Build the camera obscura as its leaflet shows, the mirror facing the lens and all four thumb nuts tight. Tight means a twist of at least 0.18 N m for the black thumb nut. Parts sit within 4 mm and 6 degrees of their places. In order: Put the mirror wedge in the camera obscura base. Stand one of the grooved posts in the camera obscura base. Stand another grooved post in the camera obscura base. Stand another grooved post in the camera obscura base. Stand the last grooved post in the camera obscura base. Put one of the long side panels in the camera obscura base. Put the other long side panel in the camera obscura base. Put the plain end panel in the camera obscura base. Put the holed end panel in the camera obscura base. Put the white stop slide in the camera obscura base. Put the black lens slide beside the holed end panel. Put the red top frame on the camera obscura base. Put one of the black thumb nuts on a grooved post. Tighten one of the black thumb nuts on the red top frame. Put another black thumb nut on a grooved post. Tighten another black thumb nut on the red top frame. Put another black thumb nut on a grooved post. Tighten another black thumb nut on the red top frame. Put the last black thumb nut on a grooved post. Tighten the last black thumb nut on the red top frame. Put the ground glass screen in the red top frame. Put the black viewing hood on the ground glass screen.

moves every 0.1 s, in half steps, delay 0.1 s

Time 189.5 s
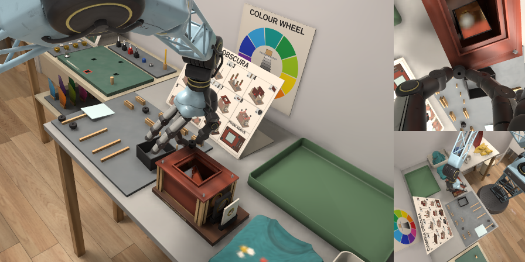C536 R514656450500600500404500471020t500477675i530619661m500520677r470619662e472527360

R500498500500590500500i500492506r500492506
R500498500500588500500i500492505r500492505
R500498500500590500500i500492505r500492505
R500500500500592500500i500492505r500492505e482472536
R500500500500592500500i500492505r500492505
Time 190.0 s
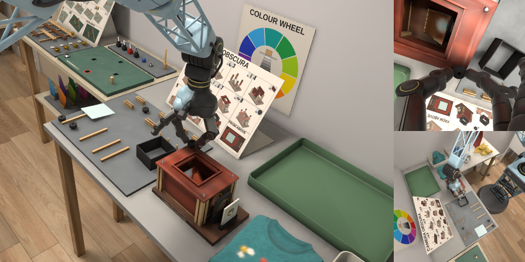C536 R514656450500600500420500560020t500477675i530606671m500520677r470606671e466517371

R500500500500592500500i500492504r500493504
R498500499499592502500e481476540
R498500499499594502500
R498500499500596500500i500497501e478478541
R498500499498598499500
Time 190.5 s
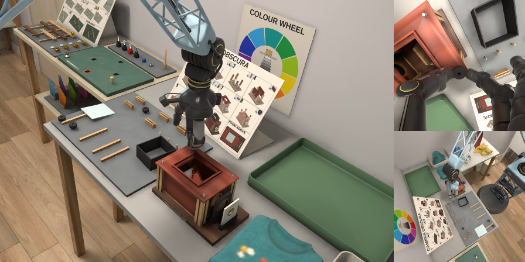C536 R514656450500600500497500600020t500477675i530597675m500520677r470598675e460510382

R498500499498598499500
R498500499500598500500e480482542
R498500499500598500500
R498500499500598500500
R497500501500598500500
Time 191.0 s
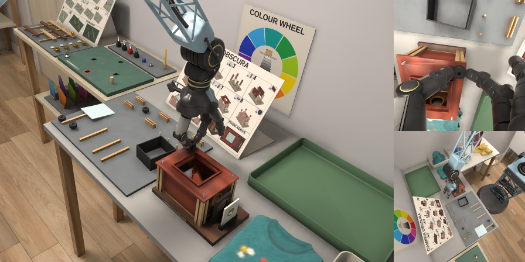C536 R514656450500600500572500569020t500477675i530595676m500520678r470598675e456506391

R497500501500598500500e481490540
R498500499500598500500
R497500501500600500500
R497500501500602500500
R499500502499602502500e479496543
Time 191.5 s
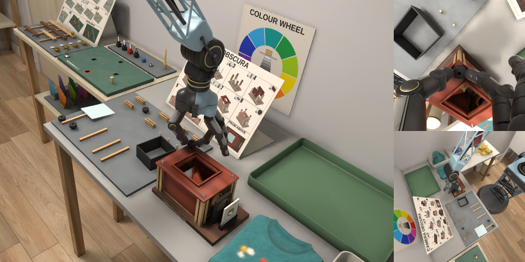C536 R514656450500600500598500482020t500477675i530595676m500521678r470598675e450503403

R499500502497602501500
R497500501498602499500
R497500501498602499500e478496541
R498500499500602500500
R500500500500602500500
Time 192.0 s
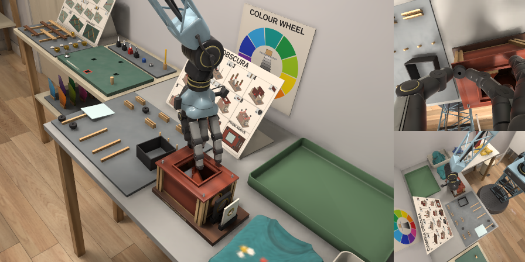C536 R514656450500600500540500408020t500478675i530595676m500521678r470598675e444502415

R500498500498602499500
R499500502498602499500
R500500500500602500500e480506542
R500500500500602500500
R500500500498600499500
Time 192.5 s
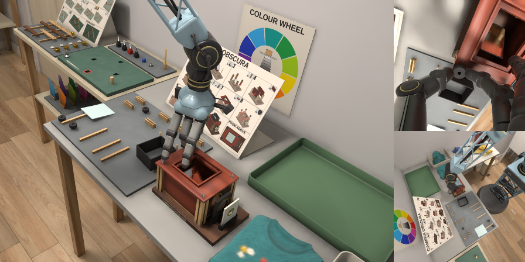C536 R514656450500600501447500415020t500477675i530595676m500521678r470598675e438503427

R499500502498592499500e480510542
R499500502500556500500
R500500500500520500500
hold
R500500500500500500500
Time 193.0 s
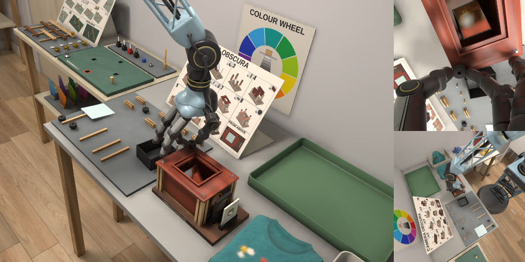C536 R514656450500600500407500464020t500477675i530595676m500521678r470598675e434504435

hold
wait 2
Rm500486495r500499500
Rt500507498m500487495
Rt500503499m500494498
R500498500t500499500m500500501r500501500e494502508
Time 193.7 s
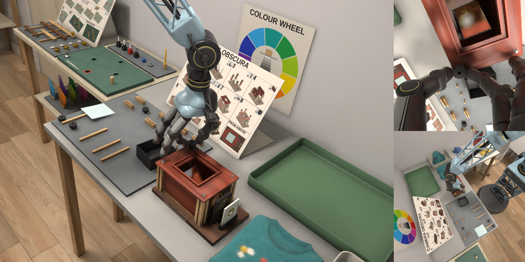C536 R514656450500600501407500464021t500477675i530595676m500521678r470597675e434504434

Rm500501500e491504516
Rt500499500
Rt500499500m500501499e494504515
R501494498t500498500
R500492500500492500500t500497500m500503500e489502515
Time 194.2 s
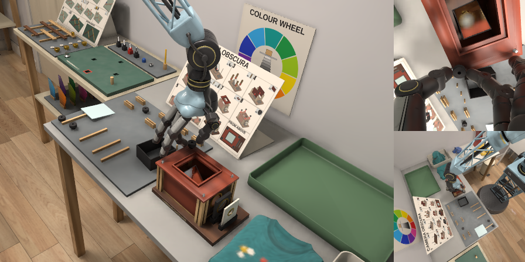C536 R514655450500600501407500464025t500475675i530595676m500523678r470598675e432505438

R498494499500480500500e492500509
R497498501500474500500i500513493r500512493
R500500500500472500500t500498500i500517491m500502500r500515491
R501500498500480500500i500517490r500515490
Ri500516489r500513491
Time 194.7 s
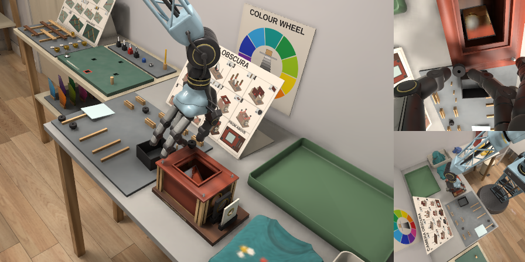C536 R514655450500600501416500446031t500472676i530610668m500526678r470611668e432505437

R499500502500498500500i500513490r500512490
Ri500510492r500509492
Ri500506495r500506495
R500506500
R502514501
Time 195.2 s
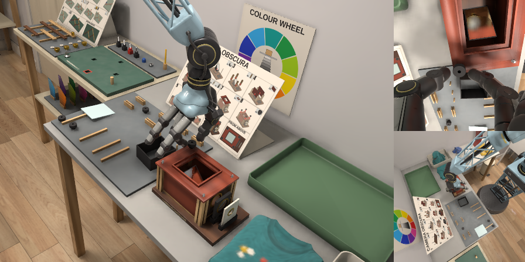C536 R514655450500600501417500445032t500471676i530624657m500526678r470625657e432505437

R502516501
hold
hold
hold
Rt500503500m500497500
Rt500504500m500495500
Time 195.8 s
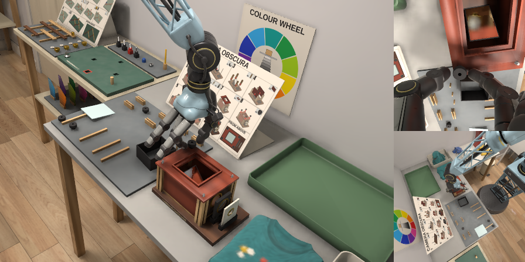C536 R514657450500600501417500445031t500472676i530625657m500526678r470625657e433506438

Rt500504500
Rt500504500m500495500
Rt500504500m500500501
Rt500504500m500501500
Rt500505499i500499501m500490497
Rt500515494i500494505m500473488r500496503
Rt500524489i500493506m500459479r500492506
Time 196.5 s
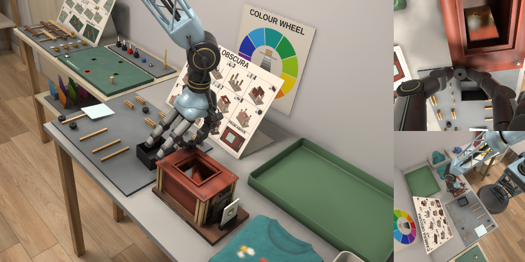C536 R514657450500600501417500445021t500477676i530624657m500522678r470625657e433506438

Rt500527487i500492506m500458477r500492506
Rt500527487i500492506m500458477r500492506
Ri500492506r500492506
Ri500492505r500492505
Ri500492505r500492505
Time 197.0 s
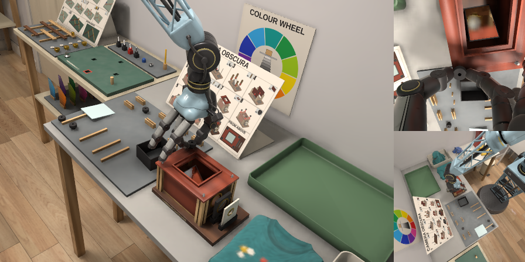C536 R514657450500600501417500445018t500479675i530612667m500520677r470612667e433506438

Ri500492505r500492505
Ri500492505r500492505
Ri500492505r500492505
Ri500493504r500492504
R500496500
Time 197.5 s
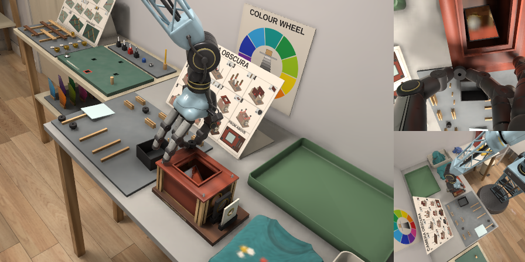C536 R514657450500600501417500445018t500479675i530599675m500520677r470599675e433506438

hold
Ri500499500r500498501
hold
R500498500498502499500
R501498498498512499500i500498501r500499500
R501498498500524500500
R501498498500530500500
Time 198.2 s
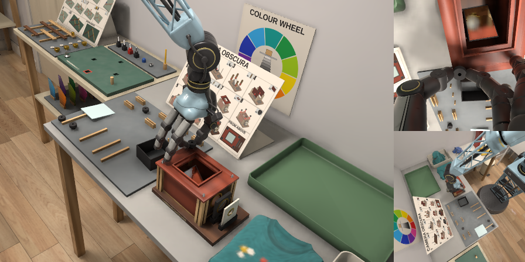C536 R514657450500600500413500450018t500479675i530596676m500520677r470594676e432507440

R501498498500530500500e488508523
R500498500501530498500e481512533
R501498498501532498500e478516541
R500498500500532500500e479520543
R500500500500530500500e479522543
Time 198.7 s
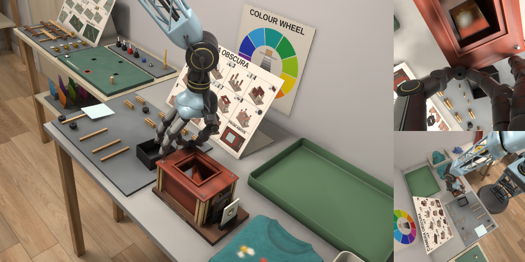C536 R514657450500600500403500474018t500479675i530595677m500520677r470594676e429509446

R499500497500530500500e479524543
R498498499500528500500e480524542
R500500500500522500500
R498498499500516500500
R498498499498512499500e492506514
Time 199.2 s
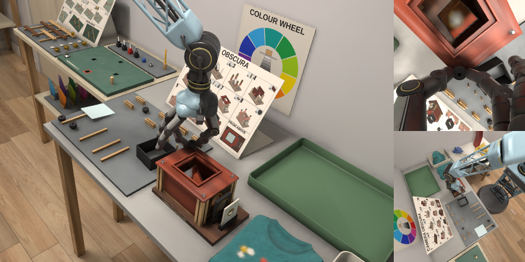C536 R514657450500600500400500500018t500479675i530595677m500520677r470594676e425515457

R499500497498512499500e488514523
R499500497500512500500e486520529
R498500499500510500500e484524532
R498500499500510500500e484524532
R498500499500510500500e485524531
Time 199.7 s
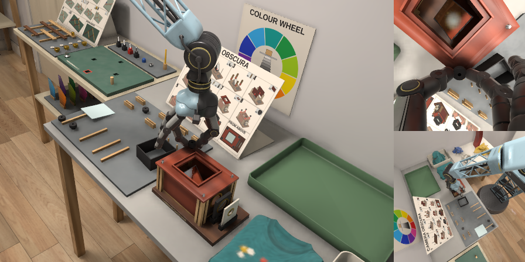C536 R514657450500600500400500508018t500479675i530595677m500520677r470594676e422519462

R499500497500510500500e486524529
R498500499500510500500e485526531
R499500497500510500500e484530532
R500500500500498500500e502496494
hold
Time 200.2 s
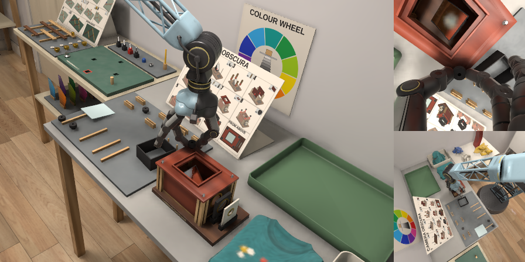C536 R514657450500600500401500515018t500478675i530595677m500520677r470594676e419525469

hold
hold
hold
Rt500521491m500468485
Rt500507497m500488496
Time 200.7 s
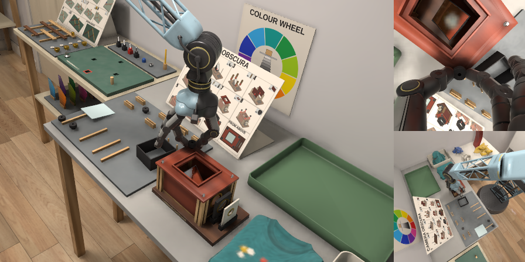C536 R514657450500600500401500513018t500479675i530595677m500520677r470594676e420524468

Rt500499500m500499500
Rm500501500
hold
Rt500499500
Rt500497500m500502500
Rt500496500m500503500
Rm500503499
Ri500510495m500502500r500510495
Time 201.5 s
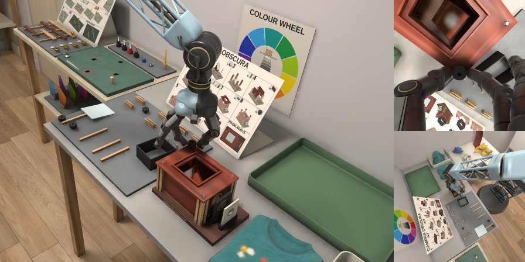C536 R514657450500600500401500513028t500474675i530595677m500524678r470594676e420524468

Ri500517491r500517491
R500498500i500518489r500517491
R500494500t500499500i500515490m500501500r500516489
R499478502500498500500i500512491r500514490
R495464511500490500500i500511491r500511491
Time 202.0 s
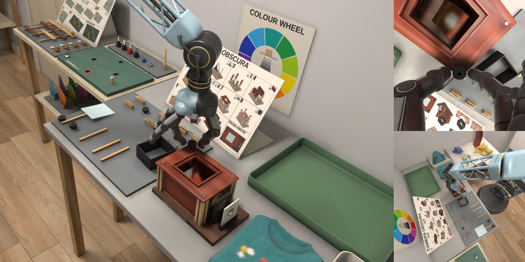C536 R514655450500600500401500513031t500472675i530617664m500526678r470617663e419523467

R479464539500468500500r500507494
R464474565500448500500
R458486578500438500500i500502498r500505496
R461494577500436500500r500505496
R463502571500436500500
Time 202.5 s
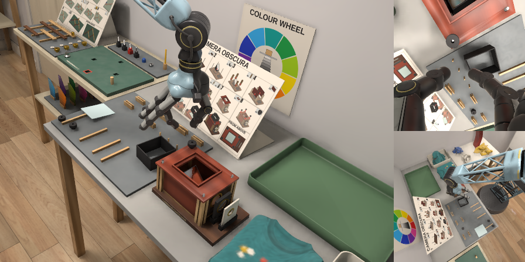C536 R506649466500600500406500467032t500472675i530624657m500526678r470622659e410516466

R463506567500436500500
R464506563500436500500
R469504563500436500500
R467508562502436501500
R468512560502436501500
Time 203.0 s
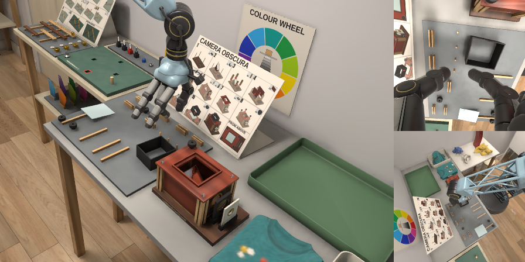C536 R496651484500600500442500419032t500472675i530624657m500526678r470625657e405513465

R469514558500436500500
R468512560500436500500
R467512562502436501500
R470514561502438501500
R470518561500438500500
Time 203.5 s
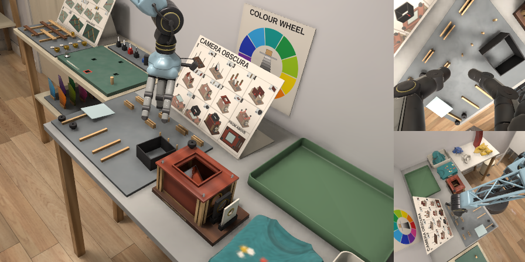C536 R488654499500600500494500400032t500472675i530624657m500526678r470625657e405512465

R466520564500436500500
R465520561502436501500
R468520560502436501500e502512512
R466528564502436501500
R462536569502436501500
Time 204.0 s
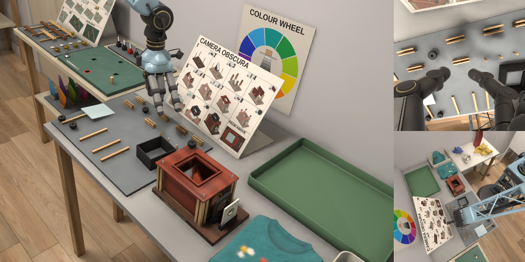C536 R478661518500600500558500418032t500472675i530624657m500526678r470625657e405516469

R466546566502438501500
R469552558503444499500
R478554543503462499500
R486548522500482500500
R496528509
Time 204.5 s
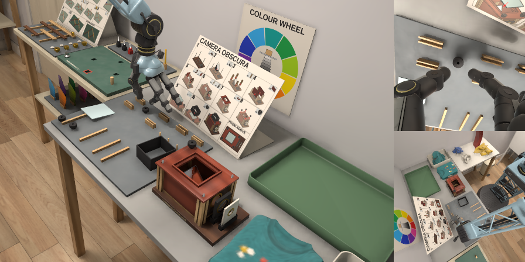C536 R471674531500600499586500450032t500472675i530624657m500526678r470625657e408526475

R497510501
hold
hold
R501514498t500498500m500502500
R501530498
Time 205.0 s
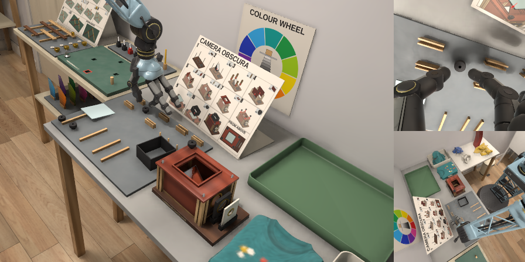C536 R471676531500600500586500449032t500472675i530624657m500526678r470625657e409526475

R501536498
R500532500
R500518500
hold
hold
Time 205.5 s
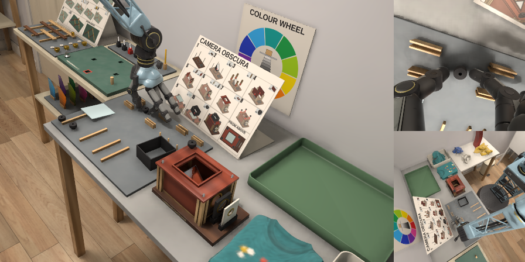C536 R470683531500600500586500449035t500470675i530624657m500528678r470625657e411531477

Rt500501500m500499500
Rt500504500m500495500
Rt500508500m500492500
Rt500511500m500489500
Rt500502500i500499501m500496499r500499501
Rt500504499i500496504m500492497r500497503
Rt500507497i500493506m500486494r500492506
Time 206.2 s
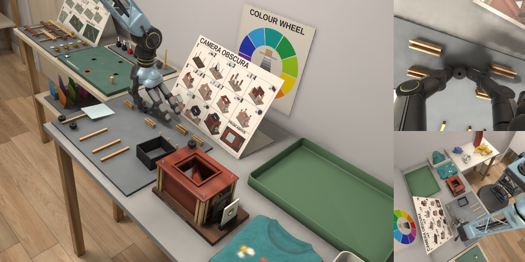C536 R471683531500600500586500449023t500476676i530624657m500522678r470624657e411531477

Rt500509497i500492506r500491507
Rt500510497i500492506m500487496r500492506
Ri500492506r500492506
Ri500492505r500492505
Rt500508497i500492505m500486495r500492505
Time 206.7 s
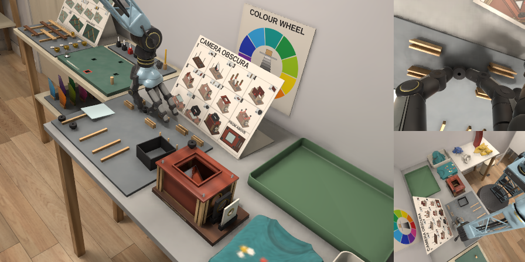C536 R471683531500600500586500449020t500477675i530613666m500521678r470612667e411531477

Ri500492505r500492505
R501496498i500492505r500492505
R502476496500494500500i500492505r500492505
R504454491500486500500i500492504r500494503
R513436469502466501500
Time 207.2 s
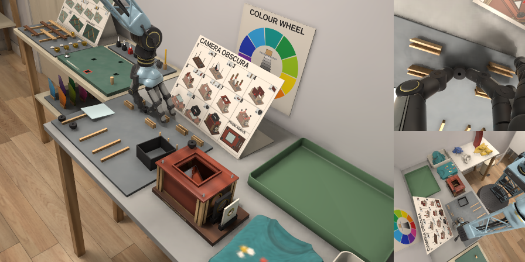C536 R471680530500600500588500452020t500477675i530600674m500521678r470600674e410527475

R523432445500446500500
R531440428500436500500i500497501r500497501
R531454422499434502500
R531466422499434502500
R531470426499434502500
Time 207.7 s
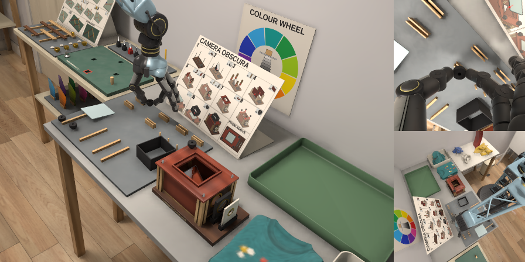C536 R477666516500600501600500497020t500477675i530595676m500521678r470596676e417514460

R529474427500434500500
R527478427498434499500
R527480427497436501500
R528480429499436502500
R529482427499434502500
